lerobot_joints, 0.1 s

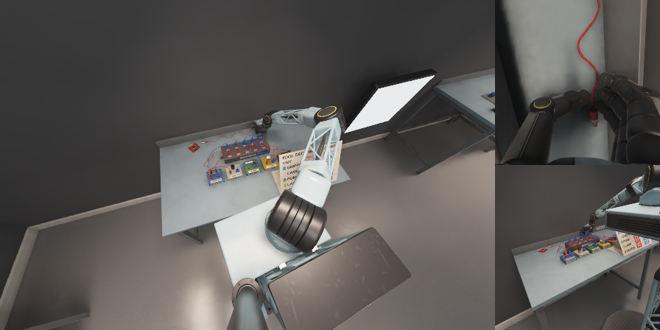R joints 55 91 53 74 109 -26 -158, 870 -278 864, 44 18 -88, 89 -25 39, 13, tips 0 10 163, 30 46 178, 0 47 178, -30 47 178. Torso joints 765. Camera 4 176 1902, 49 -21 -85, -40 -92 0
{"j1.pos": 55.2, "j2.pos": 90.9, "j3.pos": 52.9, "j4.pos": 74.0, "j5.pos": 108.5, "j6.pos": -26.4, "j7.pos": -158.3, "grip.pos": 9, "thumb_x.pos": 0.0, "thumb_y.pos": 9.8, "thumb_z.pos": 162.6, "index_x.pos": 30.3, "index_y.pos": 46.4, "index_z.pos": 178.5, "middle_x.pos": 0.0, "middle_y.pos": 46.6, "middle_z.pos": 178.4, "ring_x.pos": -30.3, "ring_y.pos": 46.7, "ring_z.pos": 178.5, "t1.pos": 764.8}

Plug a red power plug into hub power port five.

{"j1.pos": 55.1, "j2.pos": 90.9, "j3.pos": 53.1, "j4.pos": 73.7, "j5.pos": 108.7, "j6.pos": -26.6, "j7.pos": -158.5, "grip.pos": 9, "thumb_x.pos": 0.0, "thumb_y.pos": 10.0, "thumb_z.pos": 162.7, "index_x.pos": 30.3, "index_y.pos": 46.4, "index_z.pos": 178.5, "middle_x.pos": 0.0, "middle_y.pos": 46.4, "middle_z.pos": 178.4, "ring_x.pos": -30.3, "ring_y.pos": 46.0, "ring_z.pos": 178.5, "t1.pos": 764.8}
